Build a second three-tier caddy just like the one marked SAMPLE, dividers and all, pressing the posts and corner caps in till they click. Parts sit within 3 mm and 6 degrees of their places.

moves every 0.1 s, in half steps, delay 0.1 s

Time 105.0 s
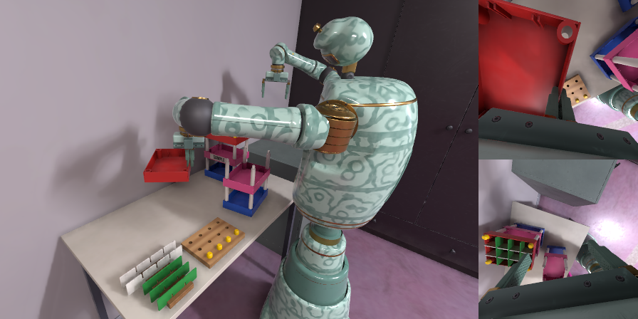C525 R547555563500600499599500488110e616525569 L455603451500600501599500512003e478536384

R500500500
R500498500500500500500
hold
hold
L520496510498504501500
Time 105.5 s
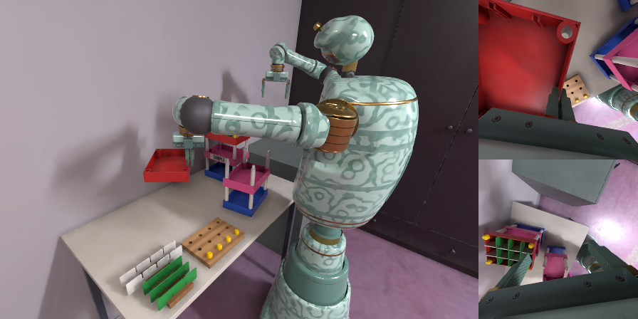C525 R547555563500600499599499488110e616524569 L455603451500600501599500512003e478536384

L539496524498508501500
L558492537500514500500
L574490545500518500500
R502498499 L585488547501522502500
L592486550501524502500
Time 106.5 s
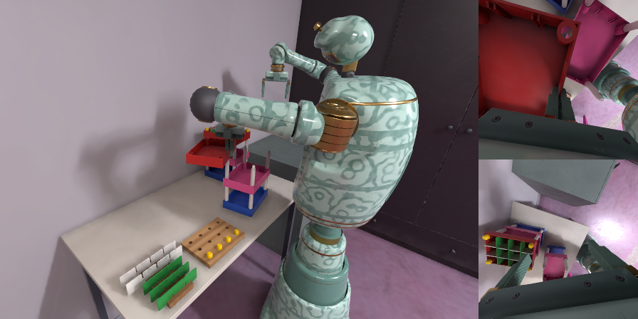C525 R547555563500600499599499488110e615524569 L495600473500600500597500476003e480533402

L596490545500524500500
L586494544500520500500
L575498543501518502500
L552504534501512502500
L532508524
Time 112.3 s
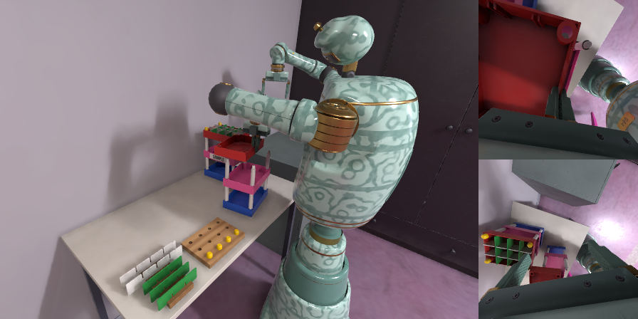C525 R547555563500600499599500488110e616524569 L520601488501600499590499457003e489533425

L513498493
L511498495
L509498496
L511500495
L510500493
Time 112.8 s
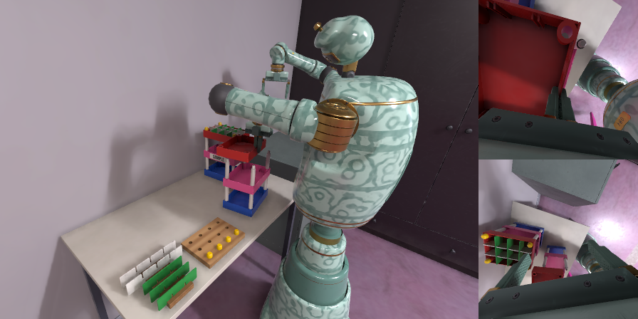C525 R547555563500600499599500488110e616524569 L523601487501600499590499457003e489533425

L510498493
L511498495
L511498495
L511498495
L509498496
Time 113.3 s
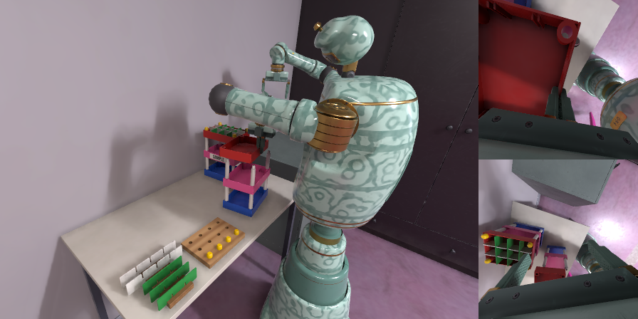C525 R547555563500600499599500488110e616524569 L526601485501600499590499457003e490533425

L509498496
L510498493
L510498493501502502500
L511500495
L511500495
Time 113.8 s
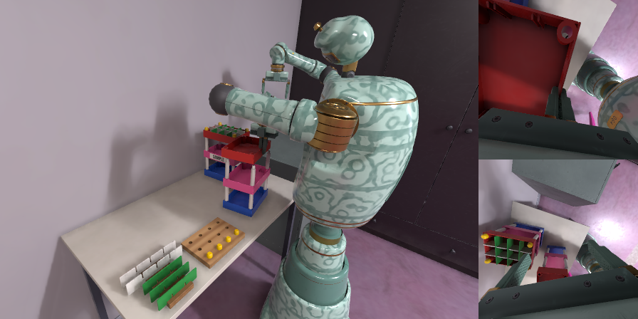C525 R547555563500600499599500488110e616524569 L528601484500600499590499457003e490533425

L509502496
L503506498
L502508499
L500508500
L500510500
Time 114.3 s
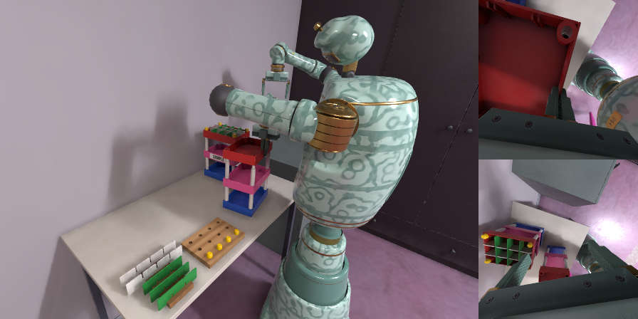C525 R547555563500600499599500488110e616524569 L530603483500600499590499456003e490534426

L502510499
L500514497
L500518497
L499498498
hold
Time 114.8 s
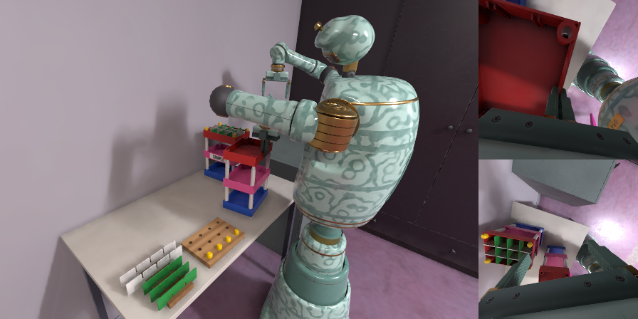C525 R547555563500600499599500488110e616524569 L530604484500600500590500456003e490535426

hold
hold
hold
hold
L494490502
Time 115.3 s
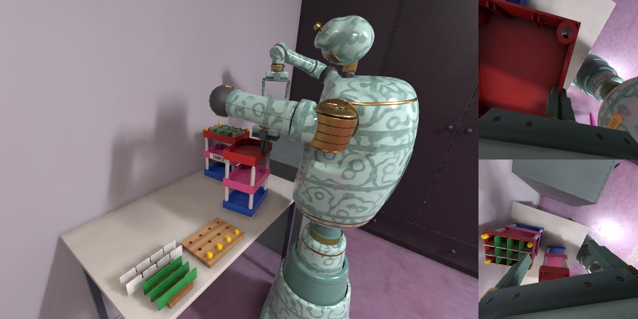C525 R547555563500600499599500488110e616524569 L530604483500600500590500456003e490535426

L486484505
L472486513498500501500
L460494516498498501500
L461498518
L470498514
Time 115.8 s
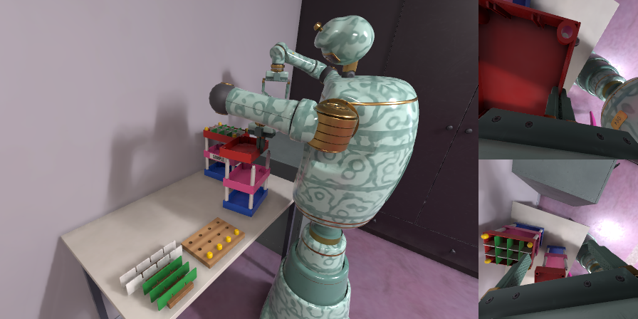C525 R547555563500600499599500488110e616524569 L524602486501600498590499457003e490533425

L485498506
hold
L500498500
hold
hold
L506498498
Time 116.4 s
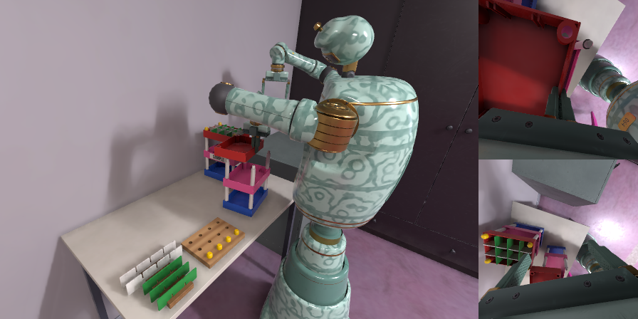C525 R547555563500600499599500488110e616524569 L520602488500600498590499457003e490533425

L509498496
L511498495
L511500495
L511500495
L511498495
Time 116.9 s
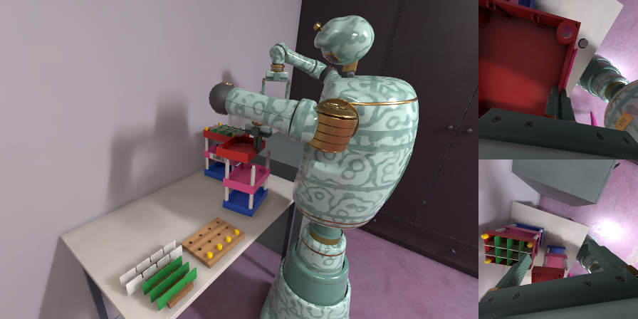C525 R547555563500600499599500488110e616524569 L522602487500600498590499457003e490533425

L511498495
L513500493
L513500493
L511498495
L511498495
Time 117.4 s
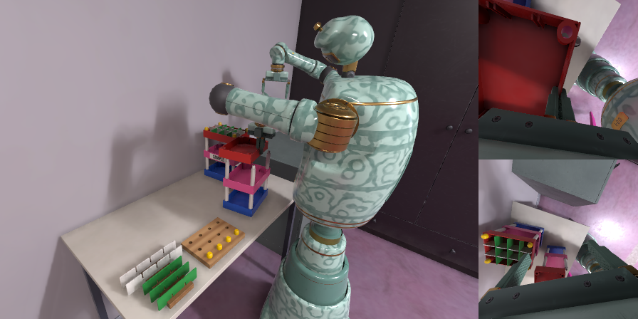C525 R547555563500600499599500488110e616524569 L525602485500600498590499457003e490533426

L511498495
L511500495
L511500495503500500500
L511498495
L511498495
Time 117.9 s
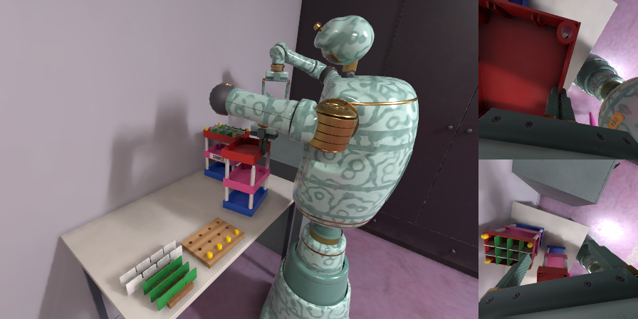C525 R547555563500600499599500488110e616524569 L528602484500600499590499457003e490533426

L511500495
L511500495
L509500496
L505504497
L502508499
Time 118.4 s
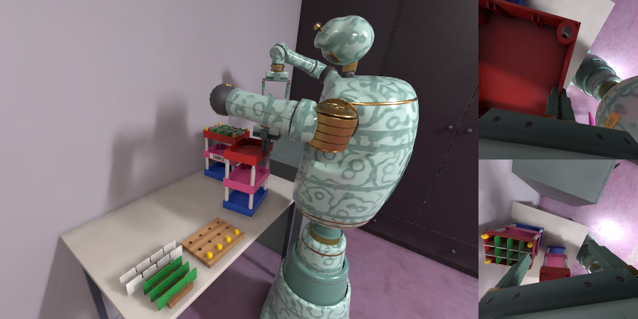C525 R547555563500600499599500488110e616524569 L531603483500600499590499457003e490534426

L500510500
L500510500
L500514500
L500516500
L499498498500500500500
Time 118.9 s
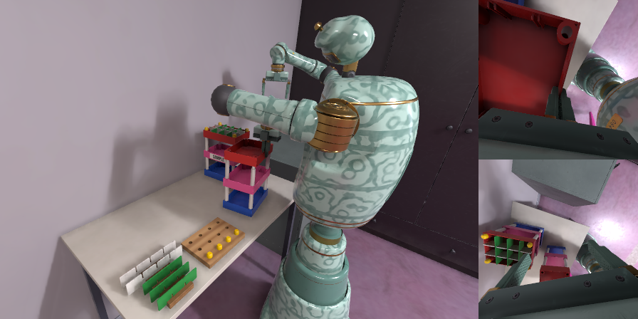C525 R547555563500600499599500488110e616524569 L531605483499600498590500457003e491534427

L500492500500500497500
hold
hold
hold
hold
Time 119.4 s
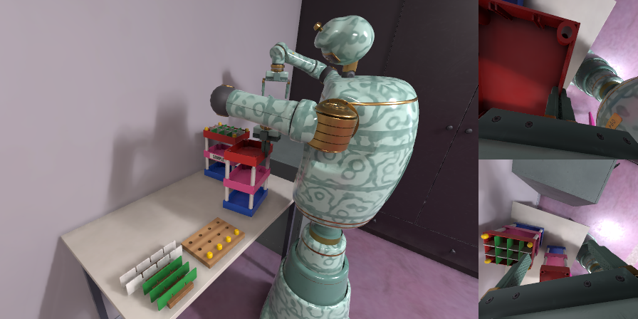C525 R547555563500600499599500488110e616524569 L531604483500600498590499457003e490535427

L494488502503500500500
L486480505
L469484512
L457494519498500501500
L457498519
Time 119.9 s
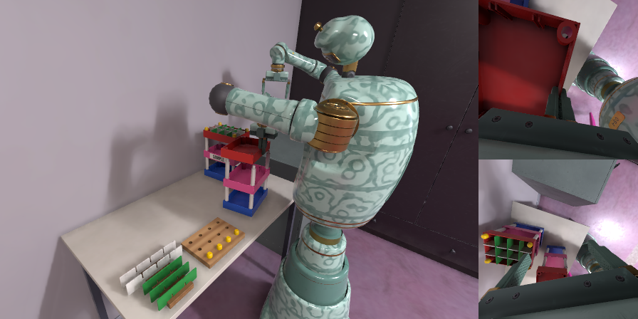C525 R547555563500600499599500488110e616524569 L526602485501600499590499457003e490533425

L465496513
L481496504
hold
L500498500
hold
